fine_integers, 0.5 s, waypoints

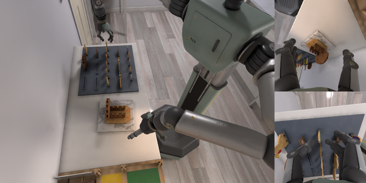R 320 -700 124, -6 2 -100, -90 43 6, 28, tips 0 -24 145, 23 46 150, 0 21 147, -23 38 148. L 503 84 184, 10 -41 -91, 97 24 0, 126, tips 0 76 145, 23 -74 147, 0 -74 147, -23 -74 147. Base. Camera 725 344 954, -34 -48 -81, -84 53 4
31951,-69951,12391,16602,-26227,-724,2779,0,-2448,14493,2303,4591,15013,0,2102,14686,-2303,3801,14803,50305,8413,18408,17073,21830,-3806,12610,0,7574,14486,2303,-7407,14654,0,-7407,14654,-2303,-7407,14654,0,0,0

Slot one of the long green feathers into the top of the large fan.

31883,-69868,7443,16613,-26228,-718,2765,0,-2418,14540,2303,3704,14787,0,2129,14689,-2303,3411,14679,50304,8393,18410,17070,21827,-3812,12610,0,7574,14486,2303,-7407,14654,0,-7407,14654,-2303,-7407,14654,-4,5,4
